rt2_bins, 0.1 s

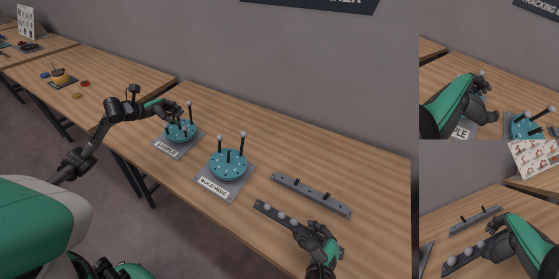R 594 -438 57, 52 62 -59, 77 -63 0, 38, tips 15 20 124, 24 73 126, 7 73 126, -10 41 66, -21 39 59. L 657 93 200, 42 -70 -58, -85 -52 1, 52, tips 15 -14 125, 21 -80 126, 4 -81 125, -12 -81 122, -27 -83 109. Base. Camera 273 -346 652, 56 43 -71, 59 -81 -3

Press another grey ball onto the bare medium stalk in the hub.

0 131 131 125 128 128 128 153 128 128 128 128 128 128 128 128 128 128 128 128 128 128 128 128 128 128 128 128 128 118 128 128 128 128 128 128 128 128 128 128 128 128 128 128 128 128 128 128
